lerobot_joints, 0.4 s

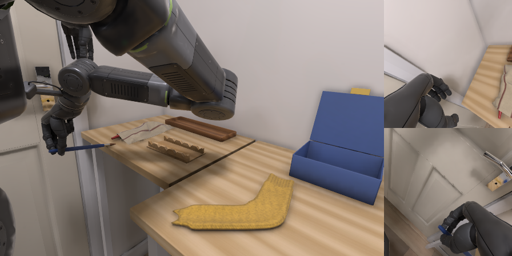R joints 48 44 -71 127 41 -64 34, 350 -60 36, -4 3 -100, 70 72 0, 5, tips 15 35 125, 24 55 125, 6 55 125, -11 43 56, -22 42 51. L joints 101 -3 -86 75 62 -90 80, 519 -118 262, 0 0 -100, -100 -5 0, 40, tips 15 -19 124, 21 -74 125, 4 -75 125, -12 -75 122, -28 -77 109. Torso joints 327. Base. Camera -242 -285 273, 93 -22 -30, -22 -97 3
{"right_j1.pos": 48.2, "right_j2.pos": 44.1, "right_j3.pos": -71.1, "right_j4.pos": 126.9, "right_j5.pos": 41.5, "right_j6.pos": -64.3, "right_j7.pos": 33.6, "right_grip.pos": 5, "right_thumb_x.pos": 15.0, "right_thumb_y.pos": 35.2, "right_thumb_z.pos": 124.5, "right_index_x.pos": 23.9, "right_index_y.pos": 55.0, "right_index_z.pos": 125.4, "right_middle_x.pos": 6.4, "right_middle_y.pos": 54.9, "right_middle_z.pos": 125.1, "right_ring_x.pos": -10.6, "right_ring_y.pos": 42.6, "right_ring_z.pos": 55.9, "right_little_x.pos": -21.9, "right_little_y.pos": 41.9, "right_little_z.pos": 51.2, "left_j1.pos": 100.9, "left_j2.pos": -3.2, "left_j3.pos": -86.2, "left_j4.pos": 75.3, "left_j5.pos": 61.9, "left_j6.pos": -89.8, "left_j7.pos": 80.1, "left_grip.pos": 42, "left_thumb_x.pos": 15.0, "left_thumb_y.pos": -19.3, "left_thumb_z.pos": 124.4, "left_index_x.pos": 21.1, "left_index_y.pos": -74.2, "left_index_z.pos": 125.3, "left_middle_x.pos": 4.2, "left_middle_y.pos": -74.6, "left_middle_z.pos": 125.2, "left_ring_x.pos": -12.4, "left_ring_y.pos": -74.9, "left_ring_z.pos": 122.1, "left_little_x.pos": -27.7, "left_little_y.pos": -77.0, "left_little_z.pos": 109.2, "t1.pos": 327.5, "forward.pos": 0.0, "left.pos": 0.0, "turn_left.pos": 0.0}

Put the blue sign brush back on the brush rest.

{"right_j1.pos": 49.2, "right_j2.pos": 45.3, "right_j3.pos": -71.1, "right_j4.pos": 129.8, "right_j5.pos": 38.5, "right_j6.pos": -68.4, "right_j7.pos": 34.7, "right_grip.pos": 0, "right_thumb_x.pos": 15.9, "right_thumb_y.pos": 46.1, "right_thumb_z.pos": 121.7, "right_index_x.pos": 22.6, "right_index_y.pos": 49.7, "right_index_z.pos": 124.0, "right_middle_x.pos": 6.2, "right_middle_y.pos": 49.1, "right_middle_z.pos": 123.3, "right_ring_x.pos": -10.8, "right_ring_y.pos": 42.9, "right_ring_z.pos": 55.5, "right_little_x.pos": -21.5, "right_little_y.pos": 41.9, "right_little_z.pos": 51.2, "left_j1.pos": 100.9, "left_j2.pos": -3.2, "left_j3.pos": -86.2, "left_j4.pos": 75.3, "left_j5.pos": 61.9, "left_j6.pos": -89.8, "left_j7.pos": 80.2, "left_grip.pos": 42, "left_thumb_x.pos": 15.1, "left_thumb_y.pos": -19.3, "left_thumb_z.pos": 124.5, "left_index_x.pos": 21.1, "left_index_y.pos": -74.2, "left_index_z.pos": 125.4, "left_middle_x.pos": 3.7, "left_middle_y.pos": -74.5, "left_middle_z.pos": 125.2, "left_ring_x.pos": -12.4, "left_ring_y.pos": -75.3, "left_ring_z.pos": 122.0, "left_little_x.pos": -27.7, "left_little_y.pos": -77.8, "left_little_z.pos": 109.2, "t1.pos": 327.5, "forward.pos": 0.0, "left.pos": 0.0, "turn_left.pos": 0.0}
